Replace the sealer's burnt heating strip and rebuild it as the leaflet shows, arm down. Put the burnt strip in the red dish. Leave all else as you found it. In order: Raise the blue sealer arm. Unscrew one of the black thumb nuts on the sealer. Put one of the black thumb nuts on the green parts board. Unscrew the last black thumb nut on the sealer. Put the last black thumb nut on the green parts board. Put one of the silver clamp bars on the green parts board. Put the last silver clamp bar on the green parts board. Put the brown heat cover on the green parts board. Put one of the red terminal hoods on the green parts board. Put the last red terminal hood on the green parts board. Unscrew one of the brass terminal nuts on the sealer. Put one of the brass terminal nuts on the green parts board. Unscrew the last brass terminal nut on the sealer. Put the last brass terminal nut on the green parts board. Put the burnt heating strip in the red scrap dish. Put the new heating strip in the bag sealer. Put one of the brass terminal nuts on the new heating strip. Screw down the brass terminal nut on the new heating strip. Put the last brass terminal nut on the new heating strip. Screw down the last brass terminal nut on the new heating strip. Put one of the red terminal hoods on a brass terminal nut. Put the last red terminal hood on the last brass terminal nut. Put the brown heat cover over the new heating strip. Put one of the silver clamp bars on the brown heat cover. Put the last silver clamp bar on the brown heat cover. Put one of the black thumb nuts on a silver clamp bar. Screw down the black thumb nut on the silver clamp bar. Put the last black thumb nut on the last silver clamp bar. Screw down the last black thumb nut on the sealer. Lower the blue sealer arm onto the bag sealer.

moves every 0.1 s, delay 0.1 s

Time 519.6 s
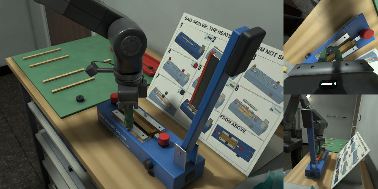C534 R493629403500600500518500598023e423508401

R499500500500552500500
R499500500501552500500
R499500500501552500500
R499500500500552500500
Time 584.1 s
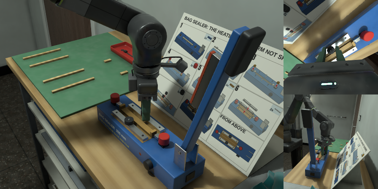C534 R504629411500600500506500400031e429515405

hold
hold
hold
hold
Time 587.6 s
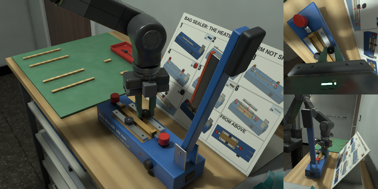C534 R504629411500600500600500504023e429515405

R499499500500552500500
R499499499500552500500
R499499499500550500500
R499499499500538500500
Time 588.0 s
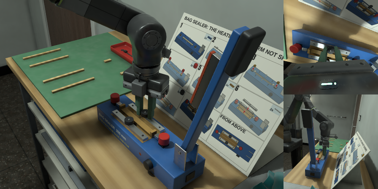C534 R504629411500600500575500434023e429515405

R499499499500525500500
R499499499500514500500
R499499500500507500500
R499499500500503500500
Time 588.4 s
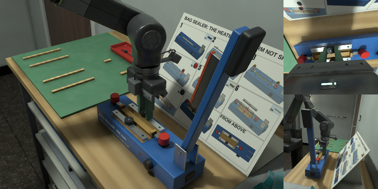C534 R504629411500600500556500417023e429515405

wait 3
R499499499500500500515
R499499499500500500508
hold
hold
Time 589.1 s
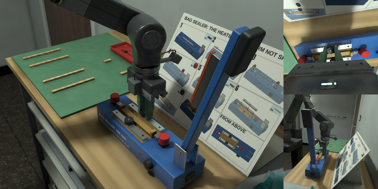C534 R504629411500600500555500416031e429515405

R499499500500498500500
R499499500500490500500
R499500500500480500500
R500500500500466500500
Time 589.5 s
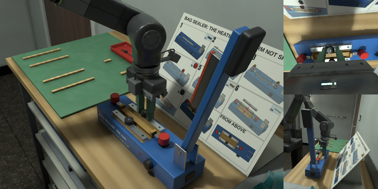C534 R503629411500600500567500425031e429515405

R500499500500454500500
R499499500500449500500
R499499499500448500500
R499499499500448500500
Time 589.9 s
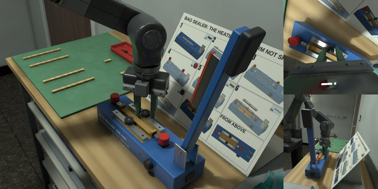C534 R504629411500600500599500488031e429515405

R499499499500448500500
R499500500500448500500
R499500500500448500500
R499499500500447500500
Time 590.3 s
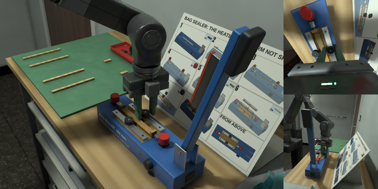C534 R504629411500600500580500560031e429515405

R499499499500447500500
R499499499500448500500
R500500499500448500500
R499500500500448500500
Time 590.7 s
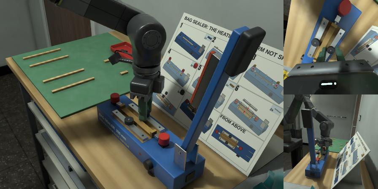C534 R504629411500600500514500599031e429515405

R499499500500448500500
R499499500500448500500
R499499499500448500500
R499499499500448500500
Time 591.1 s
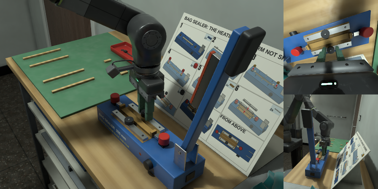C534 R504629411500600500441500581031e429515405

R499499500500448500500
R499499500500448500500
R499500500500450500500
R499499499500461500500
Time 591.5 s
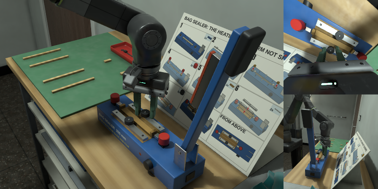C534 R504629411500600500402500518031e429515405

R499499499500475500500
R499499499500488500500
hold
hold
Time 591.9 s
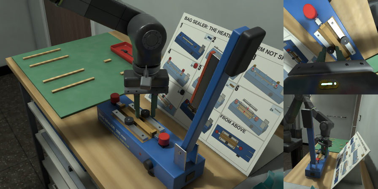C534 R503629411500600500400500494031e429515405

R500500500500500500469
hold
R499499500
hold
hold
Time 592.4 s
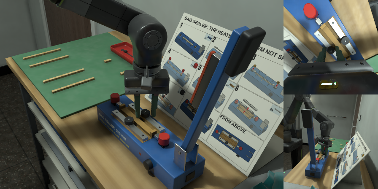C534 R504629411499600500400499494023e429515405

hold
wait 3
R499500500500502499500
R499500500500510499500
R499500500500520500500
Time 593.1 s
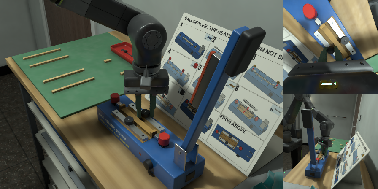C534 R504629411500600500400500500023e429515405

R499500500500535500500
R499500500500546500500
R499500500500551500500
R499500499500553500500
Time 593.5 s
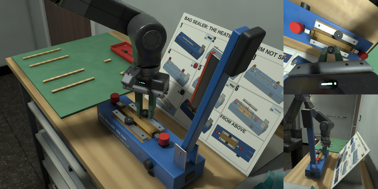C534 R504629411500600500419500558023e429515405

R499500499500553500500
R499500500500553500500
R499500500500553500500
R499500500500553500500
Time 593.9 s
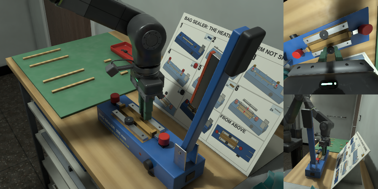C534 R504629411500600500484500599023e429515405

R499500499500552500500
R499500499500550500500
R499500499500541500500
R500500499500530500500
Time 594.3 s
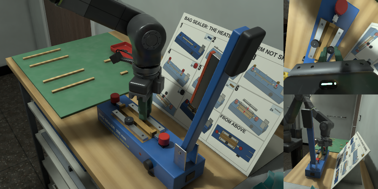C534 R504629411500600500551500586023e429515405

R500500499500521500500
R500499499500516500500
R499499499500511500500
R499499499500507500500
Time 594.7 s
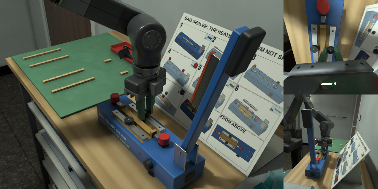C534 R504629411500600500571500571023e429515405

hold
hold
R499499499500507500500
R500499499500514500500
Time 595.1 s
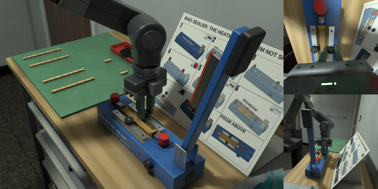C534 R504629411500600500575500566023e429515405

R500499499500517500500
R500499499500516500500
R500499499500510500500
hold
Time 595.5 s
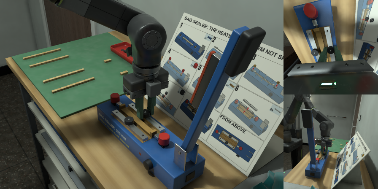C534 R504629411500600500586500550023e429515405

hold
R500499499500508500500
R500499499500515500500
R499499499500518500500
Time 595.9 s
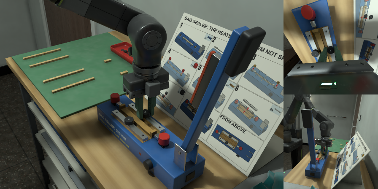C534 R504629411500600500591500541023e429515405

R499499499500516500500
R499499499499511500500
hold
R499499500500502500500
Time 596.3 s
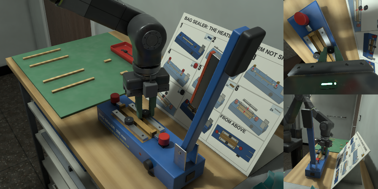C534 R504629411500600500596500527023e429515405

hold
R499499500500502500500
R499499500500508500500
R500499500500514500500
R500499500500517500500
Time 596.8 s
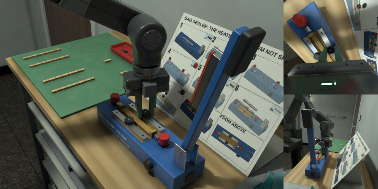C534 R504629411500600500598500518023e429515405

R500499500500517500500
R500499500500512500500
hold
hold
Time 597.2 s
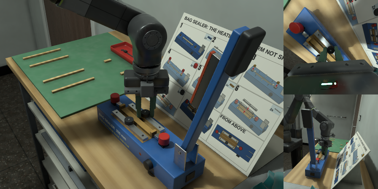C534 R504629411499600500600501503023e429515405

hold
R499498500
hold
R499497500
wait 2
R499498500
R499499500500501499514
R499499500500500499510
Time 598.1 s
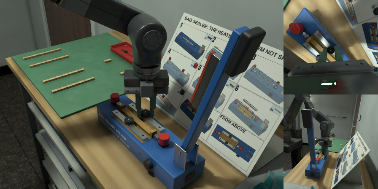C534 R504629411500600500600500502023e429515405

R499499500500500500500
hold
hold
hold
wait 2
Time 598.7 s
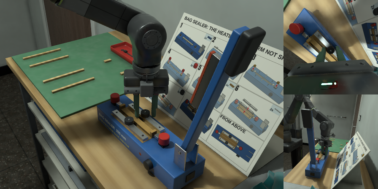C534 R504629411500600500600500502033e429515405

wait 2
R499491499
R500482499500500500516
R500473498499497499500
R501467497498493499500
R502459495496490499500
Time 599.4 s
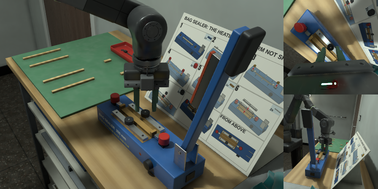C534 R504620411500600499600500505033e425511404

R503452493494488499532
R505449489493487499500
R507448484493487498500
R510449478493488497500
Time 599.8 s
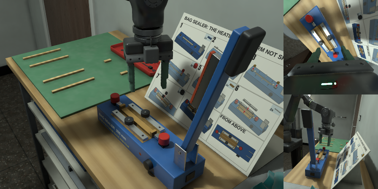C534 R506600407503599490597499523069e418505402

R511451474493490497500
R512453472493491497500
R514453471494492497500
R514453471494492497500
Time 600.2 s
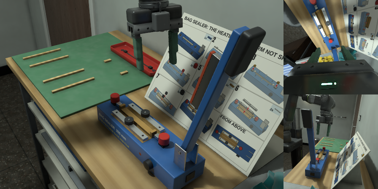C534 R511579396509598482592498538069e415502398

R513454471493491497500
R512454471493491496500
R513454471493492496500
R514454470493492497500
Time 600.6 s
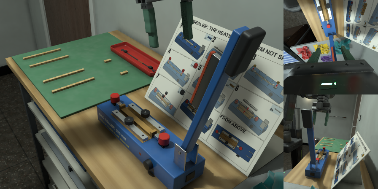C534 R517559384517595474587498550069e415501394

R516457469493492497500
R520465465494494497500
R524475461495496497500
R527489461496498498500
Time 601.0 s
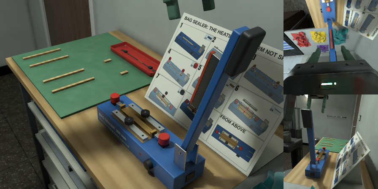C534 R525543370524592468581500558069e422506390

R526501464498499498500
R521512472499500498500
R514518480
R508520488
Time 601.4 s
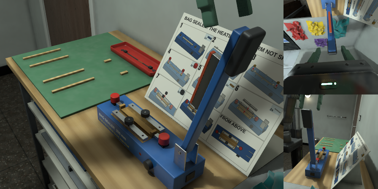C534 R535545356526590466580499559069e431513386

R505521491
R504520493
R504519493
R504517493
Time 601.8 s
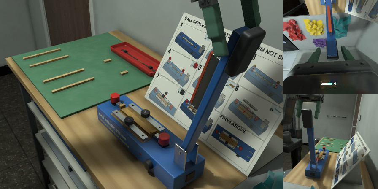C534 R538554352526590465581499559069e433514384

R503513494
R501507497
hold
hold
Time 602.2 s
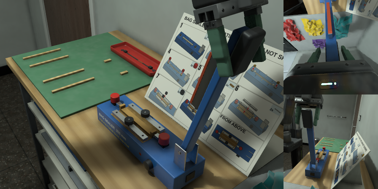C534 R540559350526590465581499559069e434515383

hold
hold
hold
R498499501
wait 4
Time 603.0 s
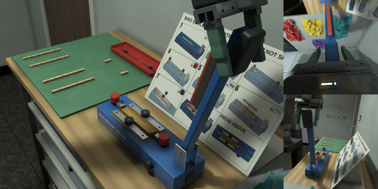C534 R540559350526590465581499559069e433515383

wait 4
R500499501499500500492
R502499501
hold
hold
R498498500500500500492
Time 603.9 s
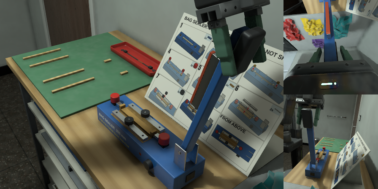C534 R541559350526590465581500559061e434516384

hold
R498499500500500500492
R498499500
R498499500500500500492
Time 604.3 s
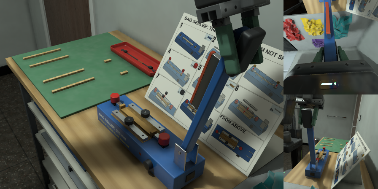C534 R540559350526590465581500559045e434516384

hold
R498499500500500500492
hold
hold
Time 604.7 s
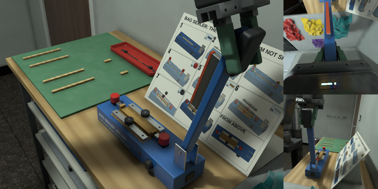C534 R541559350526590465580500559040e435516384

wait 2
R497498502499500500500
R496497504498500499500
R493496508497500498500
R490495511496500498500
R487494515496500497500
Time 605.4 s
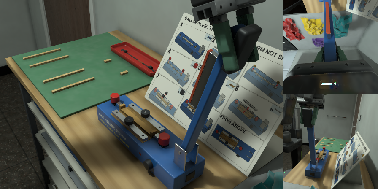C534 R539557352529588461581500559040e430513386

R485493518496500497500
R483493521496500497500
R481493523495500497500
R480494524495500496500
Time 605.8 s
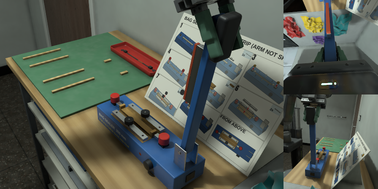C534 R533555360534582453580500559039e421505390

R480495524495500496500
R480497524495500497500
R480498525495500497500
R480500525495500497500
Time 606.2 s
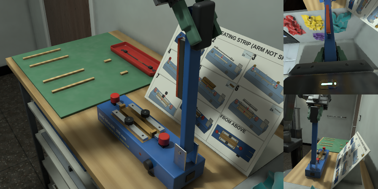C534 R526554369541573445580500559039e412499394

R480501525496500497500
R480502524497500498500
R480504525497500498500
R480505525497500498500
